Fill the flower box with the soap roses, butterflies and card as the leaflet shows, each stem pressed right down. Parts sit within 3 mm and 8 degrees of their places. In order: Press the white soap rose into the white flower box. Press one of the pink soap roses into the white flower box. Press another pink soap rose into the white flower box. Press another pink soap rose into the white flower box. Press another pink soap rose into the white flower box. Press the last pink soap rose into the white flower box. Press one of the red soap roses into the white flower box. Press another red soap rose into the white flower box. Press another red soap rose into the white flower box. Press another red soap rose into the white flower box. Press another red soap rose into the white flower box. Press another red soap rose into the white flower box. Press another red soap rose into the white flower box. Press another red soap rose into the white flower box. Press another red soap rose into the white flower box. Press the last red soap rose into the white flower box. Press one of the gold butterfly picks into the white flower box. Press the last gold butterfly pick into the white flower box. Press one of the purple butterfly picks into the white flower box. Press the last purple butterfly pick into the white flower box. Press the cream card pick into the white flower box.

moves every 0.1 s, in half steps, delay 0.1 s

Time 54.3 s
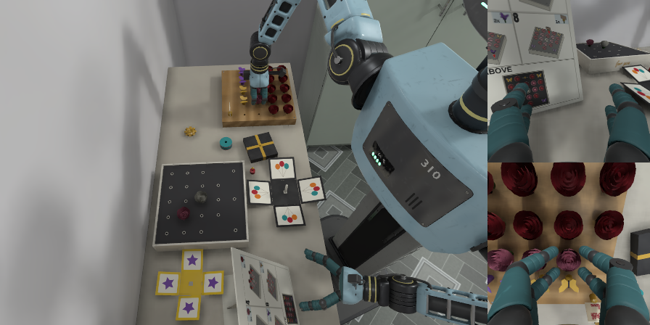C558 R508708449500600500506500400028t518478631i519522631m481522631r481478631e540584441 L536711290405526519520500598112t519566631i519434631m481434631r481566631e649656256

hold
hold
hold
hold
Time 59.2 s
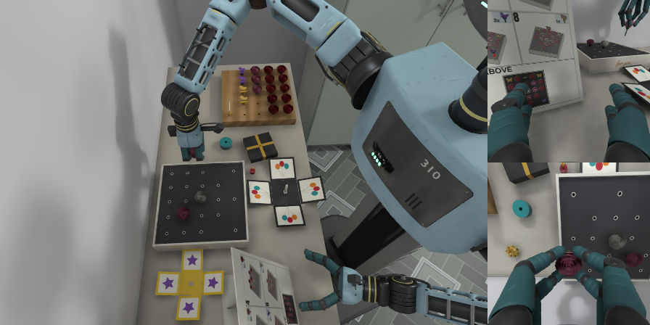C558 R458686371501600502504502400009t519487630i519513630m481513630r481488630e501588416 L536711289405526519520500598112t519566631i519434631m481434631r481566631e649656256

R466538439
R478546466
R490542487
R496532495
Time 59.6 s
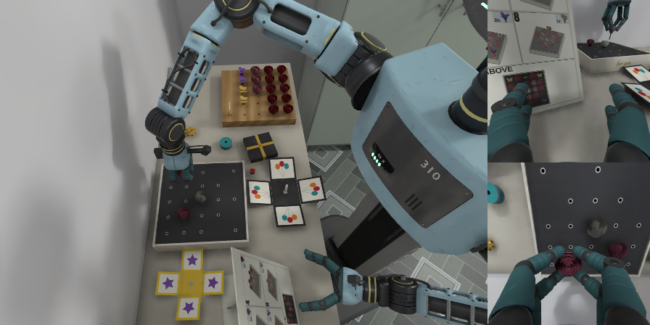C558 R451692359501600501505501400009t519487630i519513630m481512630r481488630e493592403 L536711289405526519520500598112t519566631i519434631m481434631r481566631e649656256

R500520500
hold
Rt499506498i501489495m501490496r501509497
hold
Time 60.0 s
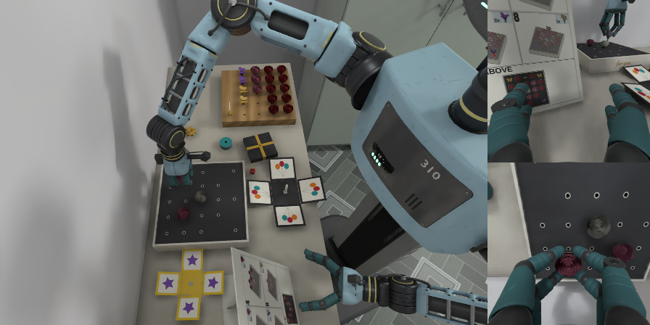C558 R450697358500600500505500400009t519487630i519513630m481512630r481488630e492594401 L536711289405526519520500598112t519566631i519434631m481434631r481566631e649656256

hold
hold
hold
hold
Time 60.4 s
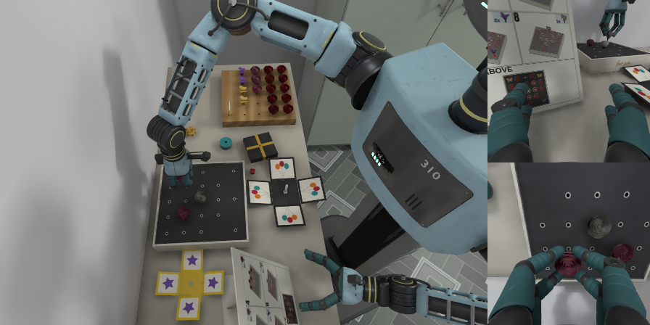C558 R450697358500600500505500400009t519487630i519513630m481512630r481488630e492594401 L536711289405526519520500598112t519566631i519434631m481434631r481566631e649656256

R504498501
hold
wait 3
R500500500
R498504499
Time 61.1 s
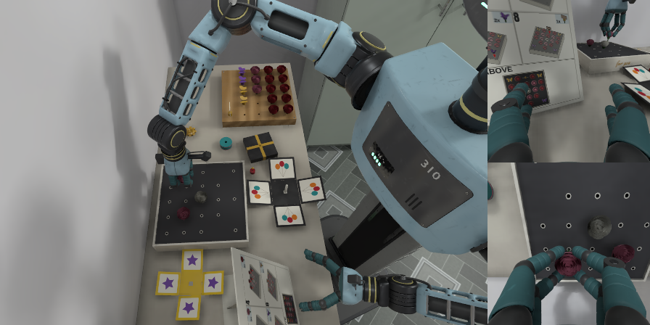C558 R451697359500600500505500400009t519487630i519513630m481512630r481488630e492594401 L536711289405526519520500598112t519566631i519434631m481434631r481566631e649656256

R498506499i501490496m501490497r501509497
R500508500i501490496m501490497r501509497
R500508500i501490496m501490497r501509497
R503506500i501490496m501490496r501509496e499500492
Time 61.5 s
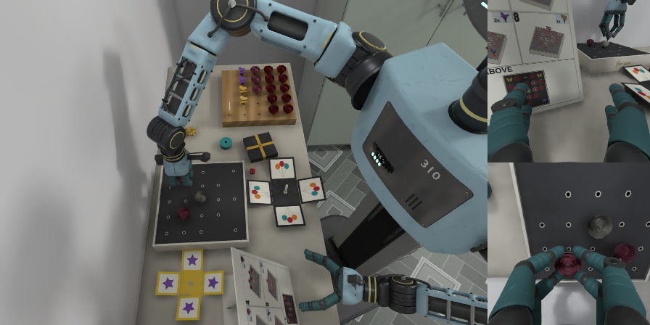C558 R450698358500600500505500400009t519487630i519513630m481512630r481488630e491595401 L536711289405526519520500598112t519566631i519434631m481434631r481566631e649656256

R503506500i501490496m501490496r501509496
R503508500i501490496m501490496r501509496e497496488
R502510501i501490496m501490496r501509497
R502512501i501490496m502490496r502509497e495494484
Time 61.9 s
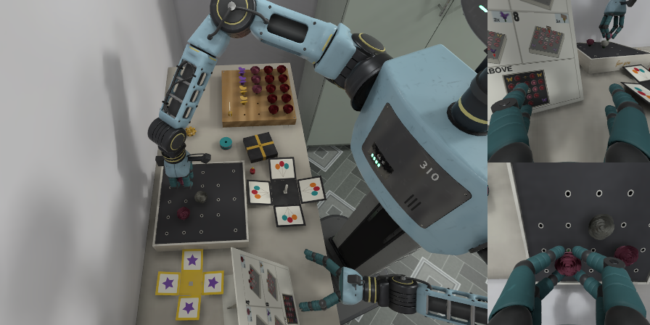C558 R450700358500600500505500400009t519487630i519513630m481512631r481488630e491595400 L536711289405526519520500598112t519566631i519434631m481434631r481566631e649656256

R503514500i502490496m502490496r502509497e496494479
R503514500i502490496m502490496r502509496e495492474
R503514500i502490496m502490496r502509496e495494474
R503514500i502490496m502490496r502509496e495494474
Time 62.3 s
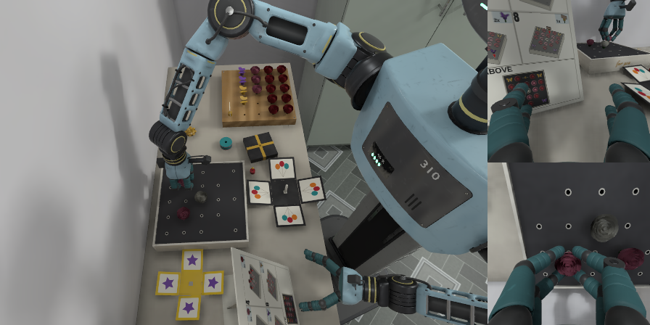C558 R450702358500600500505500400009t519487630i519513630m481512631r481488630e490594396 L536711289405526519520500598112t519566631i519434631m481434631r481566631e649656256

R502512501i502490496m502490496r502509497e495496476
R502510501i502490496m502490496r502509497
R502508501i502490496m502490496r502509497e498496483
R503506502i502490496m502490496r502509496
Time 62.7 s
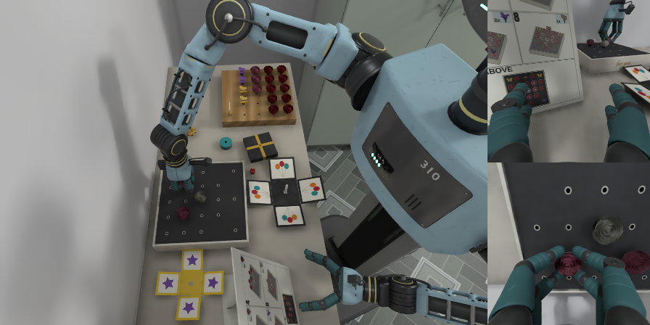C558 R450705358500600500505500400009t519487630i519513630m481512631r481488630e489593392 L536711289405526519520500598112t519566631i519434631m481434631r481566631e649656256

R503504502i502490496m502490496r502509496
Ri502490496m502490496r502509496
Ri502490496m502490495r502509496
Ri502490496m502490495r502509496
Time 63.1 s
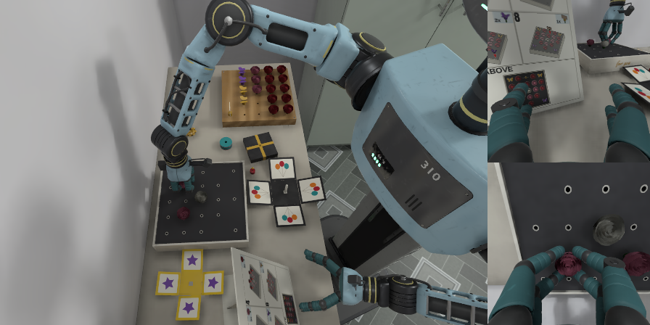C558 R450705358500600500505500400009t519487630i519513630m481512630r481489630e489593391 L536711289405526519520500598112t519566631i519434631m481434631r481566631e649656256

Ri502490496m502490496r502509497
Ri502489496m502490496r502508497
Ri502489496m502490496r502508497
R502498501i502489496m502489496r502508497
Ri502489496m502489496r502509497
Ri502489496m502489496r502509497
R502500501i502489495m502489495r502509496
Ri502489495m502489495r502508496
R502498501i502489495m502489495r502508496
Ri502489496m502490495r502508496
Ri502489496m502490496r502509497
Ri502489496m502490496r502509497
Rt499504499i501493498m501494498r501505498
Rt500501500i500499500m500499500r500501500
Rt500498500i500502500m500502500r500498500
Rt500496500i500503500m500503500r500496500
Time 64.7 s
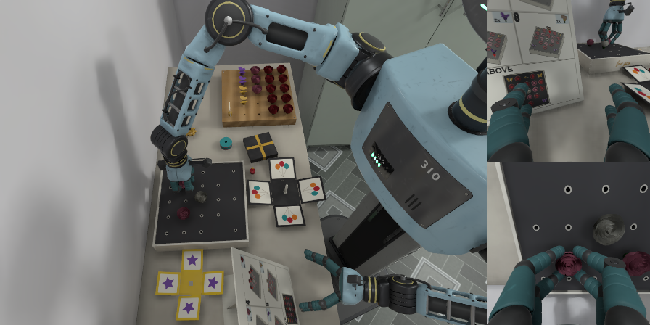C558 R450705358500600500505500400011t519487631i519514631m481513631r481488630e489593391 L536711289405526519520500598112t519566631i519434631m481434631r481566631e649656256

Rt500493500i500506500m500507500r500492500
Rt499492500i500508500m500508500r500491500
Rt499495500i500507500m500508499r500492500
Ri500503501m500503500r500496501
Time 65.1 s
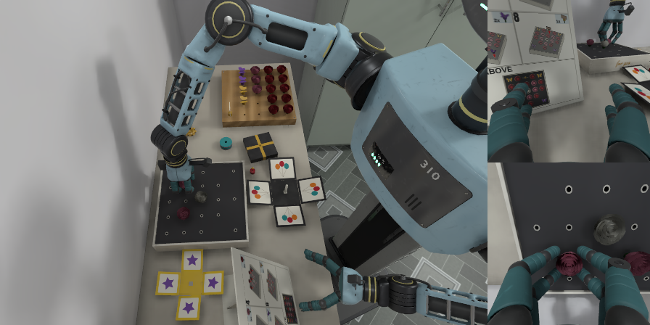C558 R450705359500600500505500400025t519479631i519521631m481520631r481480630e489593391 L536711289405526519520500598112t519566631i519434631m481434631r481566631e649656256

hold
Ri500499500
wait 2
R501488498e502498511
R500476500e506496525
R502456504e513490543
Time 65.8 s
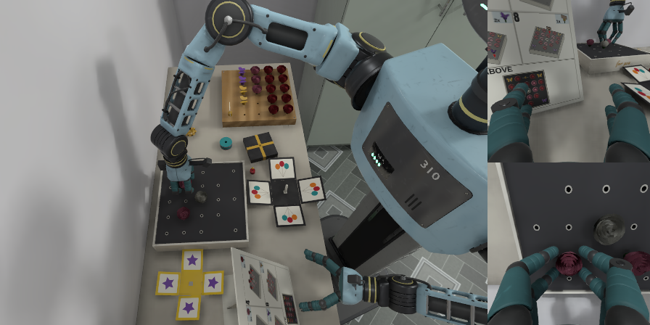C558 R450704358500600500505500400027t518478631i519522631m481522631r481478631e490592392 L536711289405526519520500598112t519566631i519434631m481434631r481566631e649656256

R506442512
R519442535
R534454561
R547472586
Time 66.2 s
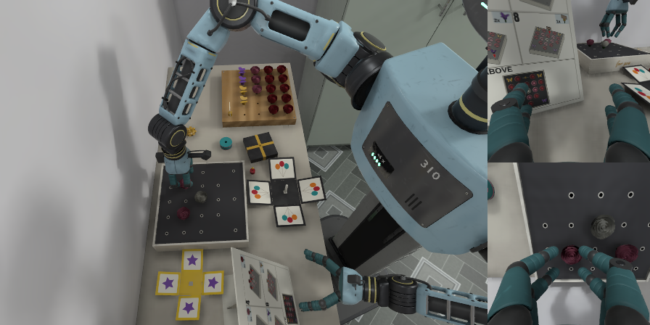C558 R451696361500600500505500400027t518478631i519522631m481522631r481478631e492589399 L536711289405526519520500598112t519566631i519434631m481434631r481566631e649656256

R556486601
R560496606
R562498607
R564500607e574496581
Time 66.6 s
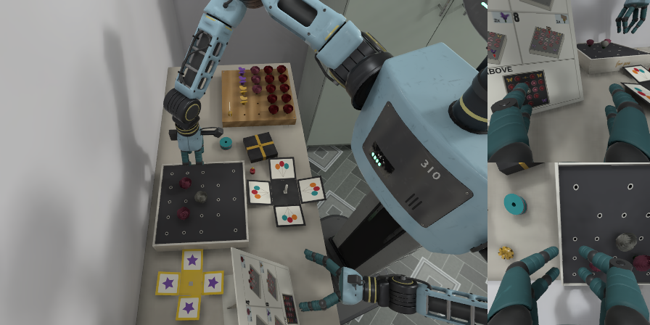C558 R459693377499600500505500400027t518478631i519522631m481522631r481478631e501585415 L536711289405526519520500598112t519566631i519434631m481434631r481566631e649656256

R566500605
R567500604501500498500e571476549
R567498604
R566500605
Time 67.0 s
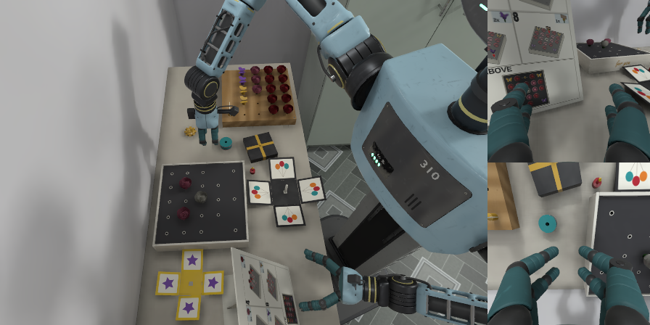C558 R470693396499600499505499400027t518478631i519522631m481522631r481478631e514584428 L536711290405526519520500598112t519566631i519434631m481434631r481566631e649656256

R566500605
R564502607e548464506
R563502609
R563502609
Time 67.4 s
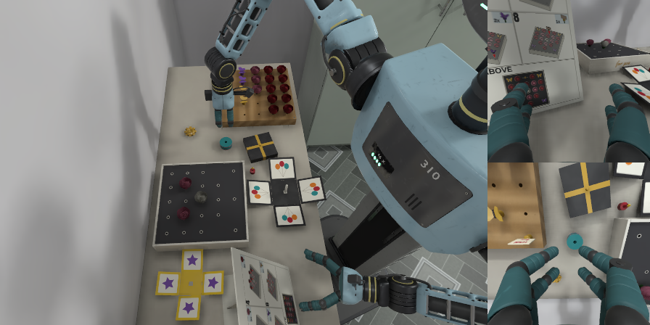C558 R481693414500600499505499400027t518478631i519522631m481522631r481478631e524578431 L536711290405526519520500598112t519566631i519434631m481434631r481566631e649656256

R564500607
R564498607
R563498606
R563502606e549502518
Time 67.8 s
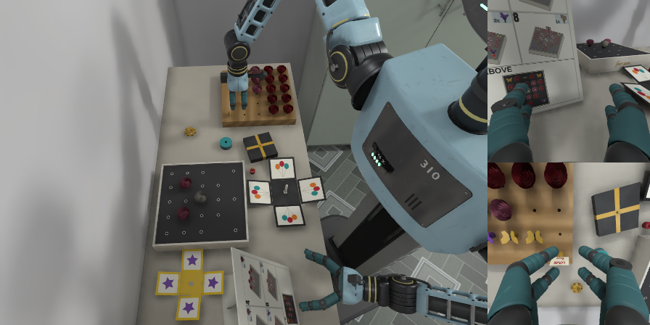C558 R491693433500600499505499400027t518478631i519522631m481522631r481478631e534575434 L536711290405526519520500598112t519566631i519434631m481434631r481566631e649656256

R563506606
R556514601
R548520592
R538530572500500500500
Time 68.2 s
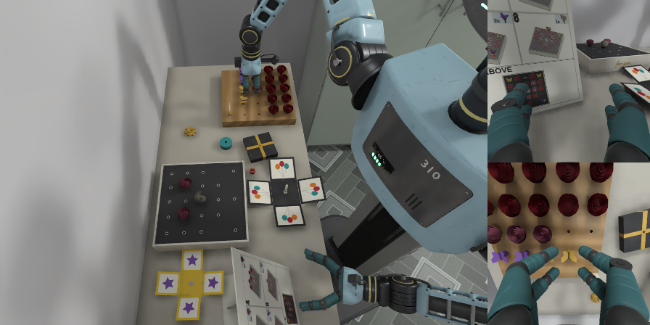C558 R502695451500600499505499400027t518478631i519522631m481522631r481478631e543576437 L536711290405526519520500598112t519566631i519434631m481434631r481566631e649656256

R527536551
R517536528
R507528510
R503516502
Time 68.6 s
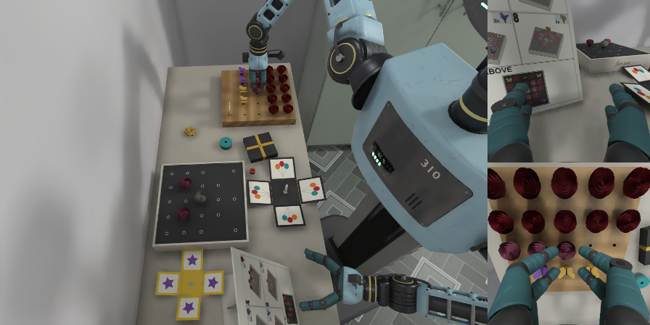C558 R507701462500600498505498400027t518478631i519522631m481522631r481478631e545583441 L536711290405526519520500598112t519566631i519434631m481434631r481566631e649656256

hold
hold
hold
hold
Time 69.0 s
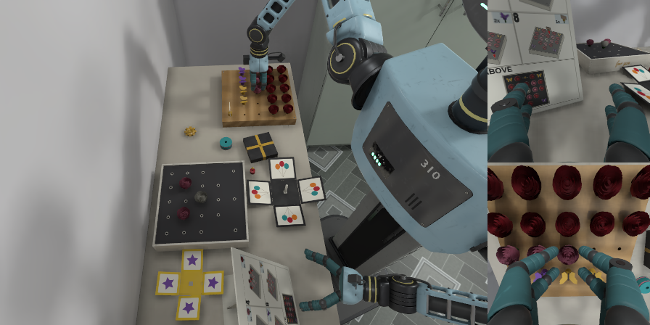C558 R508703462500600499505499400027t518478631i519522631m481522631r481478631e544584441 L536711290405526519520500598112t519566631i519434631m481434631r481566631e649656256

hold
hold
R498498496
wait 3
R501500498
R500504500
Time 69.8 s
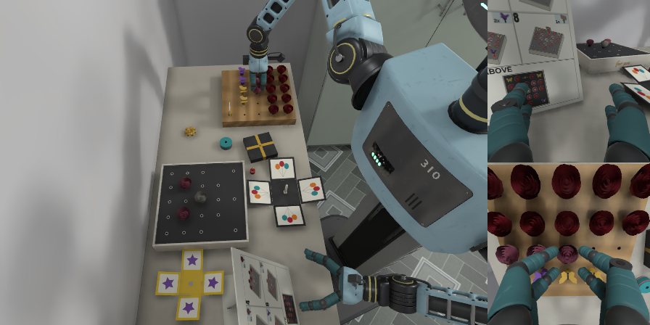C558 R507703462500600499505499400027t518478631i519522631m481522631r481478631e544584441 L536711290405526519520500598112t519566631i519434631m481434631r481566631e649656256

R500508500503500500500
R500512500
R500514500e484506501
R501514498
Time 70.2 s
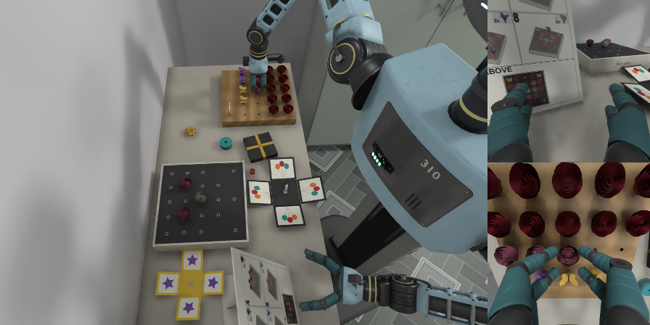C558 R507704462500600500505500400027t518478631i519522631m481522631r481478631e543585442 L536711290405526519520500598112t519566631i519434631m481434631r481566631e649656256

R501514498
R501512498
R501512498
R501512498
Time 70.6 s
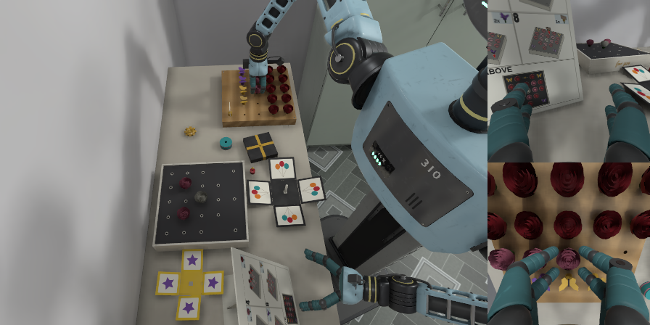C558 R507707462500600500505500400027t518478631i519522631m481522631r481478631e541587442 L536711290405526519520500598112t519566631i519434631m481434631r481566631e649656256

R501512498
R500510497
R500506497
hold
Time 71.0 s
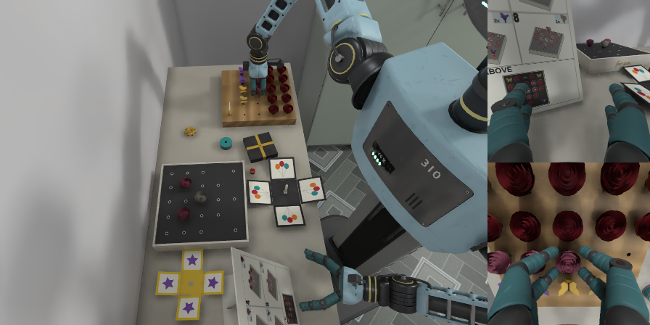C558 R507709462500600500505500400027t518478631i519522631m481522631r481478631e540588442 L536711290405526519520500598112t519566631i519434631m481434631r481566631e649656256

hold
Rt500501501i500498500m500498500r500503500
Rt500504500i500496500m500495500r500506500
Ri500496500
Rt500505500i500496500m500495500r500506500
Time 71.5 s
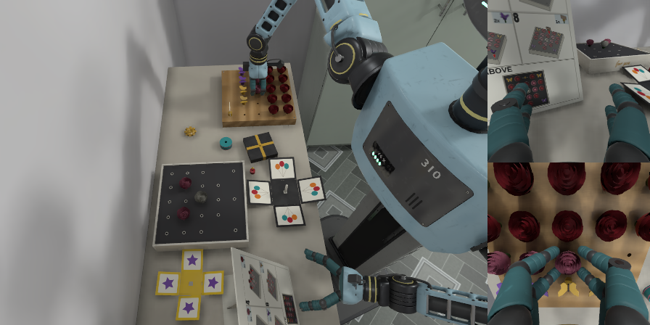C558 R507709462500600500505500400023t518480631i519520631m481519631r481481631e540588442 L536711290405526519520500598112t519566631i519434631m481434631r481566631e649656256

Rt500504500i500496500m500495500r500506500
Rt500504500i500496500m500495500r500506500
Rt500505500i500496500m500495500r500506500
Rt500502499i500497499m500497499r500504498
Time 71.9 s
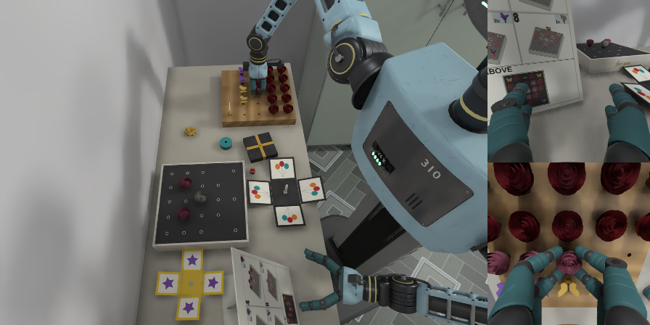C558 R507709462500600500505500400015t518485631i519516631m481515631r481486632e540588442 L536711290405526519520500598112t519566631i519434631m481434631r481566631e649656256

Rt500504498i500492497m500492497r500508496
Rt500507497i500487495m500487494r500513494
Ri500487495
Rr500511495
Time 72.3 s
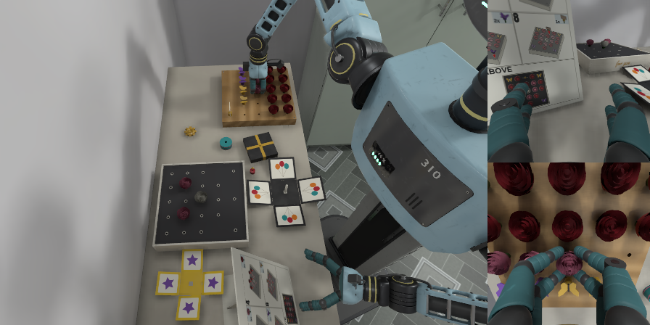C558 R507709462500600500505500400012t518486630i519515631m481512630r481489631e540588442 L536711290405526519520500598112t519566631i519434631m481434631r481566631e649656256

Rm500491496
Re509504502
Rr500510496e521510506
Re533514510
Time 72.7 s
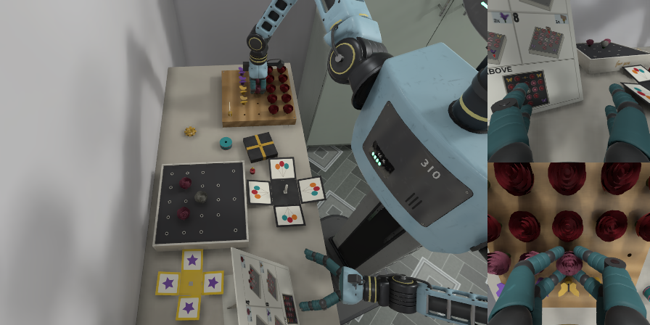C558 R507709462500600500505500400012t518486630i519515631m481512630r481489630e541588442 L536711290405526519520500598112t519566631i519434631m481434631r481566631e649656256

Re539518512
Re539522512
R501494498e536518509
R500486500
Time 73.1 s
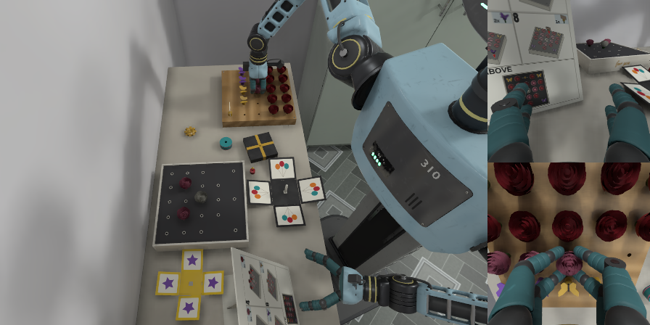C558 R507709462500600500505500400012t518486630i519515631m481512630r481489630e547591444 L536711290405526519520500598112t519566631i519434631m481434631r481566631e649656256

R500474500
R502460501
R501444498
R500430493
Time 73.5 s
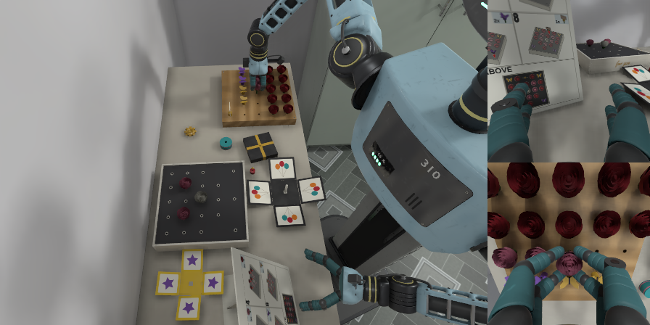C558 R507704463500600500505500400012t518486630i519515631m481512630r481489630e551591444 L536711290405526519520500598112t519566631i519434631m481434631r481566631e649656256

R493422477
R483422449
R472432421
R468452397
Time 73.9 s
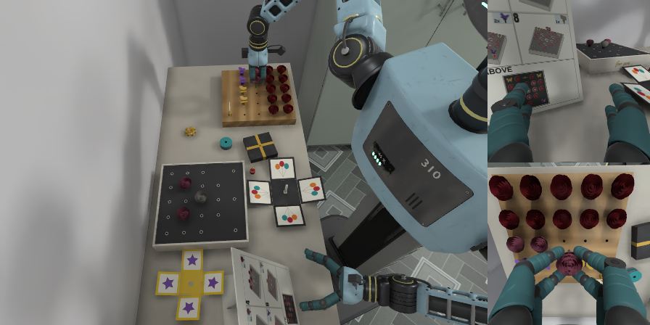C558 R506691458500600501505501400012t518486630i519515631m481511630r481489630e557583442 L536711290405526519520500598112t519566631i519434631m481434631r481566631e649656256

R465472385
R462486378
R462494378t500506497i500488495m500493497
R462496378
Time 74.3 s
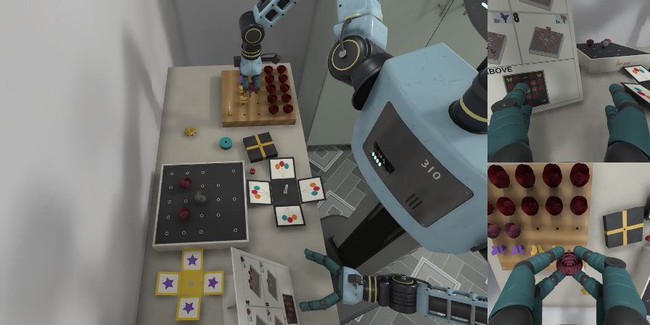C558 R500686438500600501505501400012t518487630i519515631m481511630r481489630e555578439 L536711290405526519520500598112t519566631i519434631m481434631r481566631e649656256

R464498379
R461500380
R460500381
R457498384
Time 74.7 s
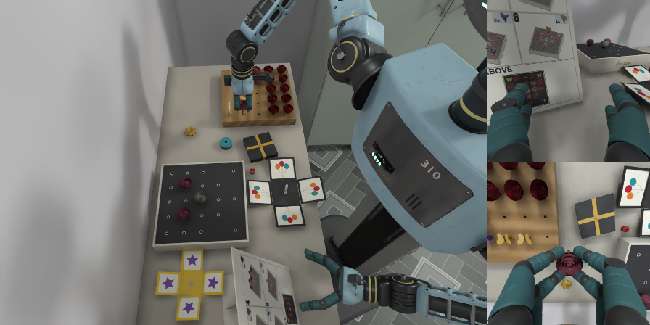C558 R493686418500600501505501400011t519487630i519514630m481511629r481489630e547580440 L536711290405526519520500598112t519566631i519434631m481434631r481566631e649656256

R457498384
R459502383
R457504382
R459502383
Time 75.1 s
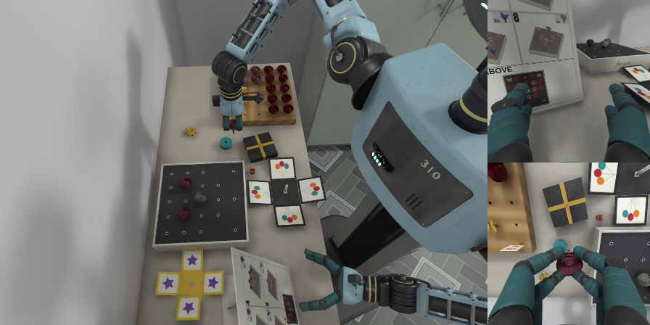C558 R485686397500600501505501400011t519487630i519514630m481511629r481489630e535591442 L536711290405526519520500598112t519566631i519434631m481434631r481566631e649656256

R459500383
R461498382
R461498382
R461496380499500502500e427622431
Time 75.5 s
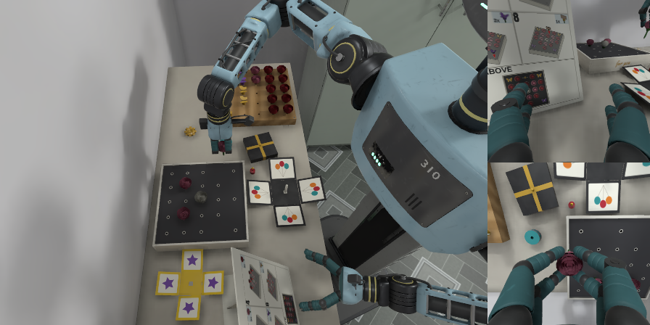C558 R477686375501600500505500400011t519487629i519514630m481511629r481490630e519618437 L536711290405526519520500598112t519566631i519434631m481434631r481566631e649656256

R462496378
R465496378
R468500380
R466502383
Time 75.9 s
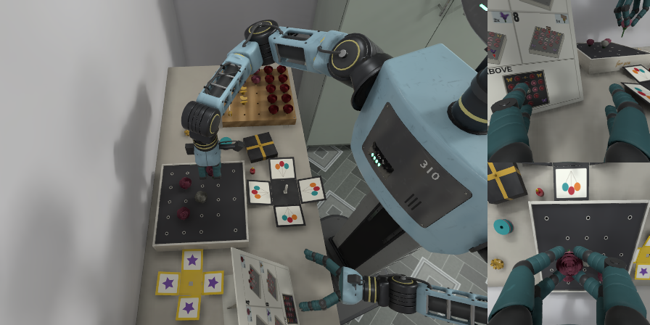C558 R471686356501600500505500400011t519487629i519514630m481511629r481490630e509632425 L536711289405526519520500598112t519566631i519434631m481434631r481566631e649656256

R466510393
R468520410
R477532435i501488494m501494498r501509496
R486542462
